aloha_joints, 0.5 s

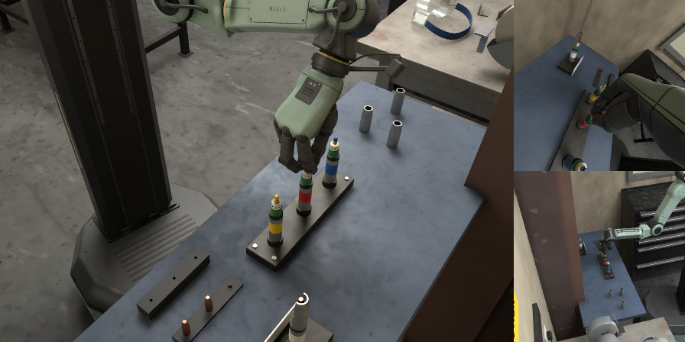R joints -23 23 79 -34 -108 97, 615 113 153, 2 7 -100, 13 -99 -7, 0, tips 20 48 148, 30 63 149, 7 70 148, -13 52 68. Torso joints 844. Base. Camera 1077 -351 767, -57 43 -70, 60 80 0
[-0.409, 0.409, 1.388, -0.591, -1.884, 1.700, 0.00, 0.020, 0.048, 0.148, 0.030, 0.063, 0.149, 0.007, 0.070, 0.148, -0.013, 0.052, 0.068, 0.844, 0.000, 0.000, 0.000]

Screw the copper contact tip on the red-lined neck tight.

[-0.405, 0.398, 1.408, -0.596, -1.873, 1.643, 0.03, 0.020, 0.045, 0.148, 0.031, 0.067, 0.149, 0.007, 0.073, 0.148, -0.013, 0.052, 0.068, 0.844, 0.000, 0.000, 0.000]
